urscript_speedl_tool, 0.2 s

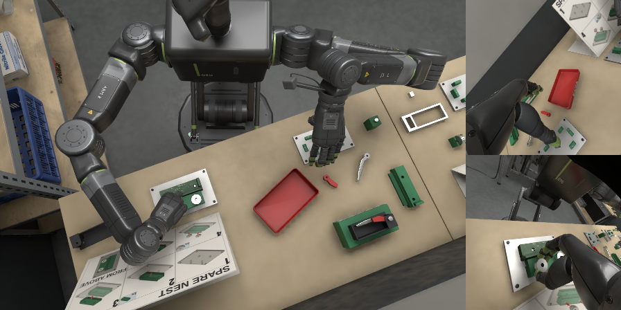R -182 952 65, 0 100 0, 42 0 91, 20, tips 15 29 124, 25 63 125, 6 65 125, -10 43 56, -22 41 51. L 212 805 231, 0 100 0, 0 0 100, 96, tips 15 12 123, 21 -106 124, 4 -106 125, -13 -107 122, -28 -104 102. Base. Camera 1009, 0 97 23, 100 0 0

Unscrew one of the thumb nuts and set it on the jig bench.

speedl(in_tool([0.000, 0.000, 0.000, 0.00, 0.00, 0.00]), a=5) # right
rq_move(237) # right
set_thumb([0.004, -0.065, 0.023]) # right
set_index([0.008, 0.036, 0.013]) # right
set_middle([0.001, 0.035, 0.015]) # right
set_ring([0.000, 0.000, 0.000]) # right
set_little([0.000, 0.000, 0.000]) # right
speedl(in_tool([0.000, 0.000, 0.000, 0.00, 0.00, 0.00]), a=5) # left
rq_move(0) # left
set_thumb([0.000, 0.000, 0.000]) # left
set_index([0.000, 0.000, 0.000]) # left
set_middle([0.000, 0.000, 0.000]) # left
set_ring([0.000, 0.000, 0.000]) # left
set_little([0.000, 0.000, 0.000]) # left
set_base([0.000, 0.000, 0.00])
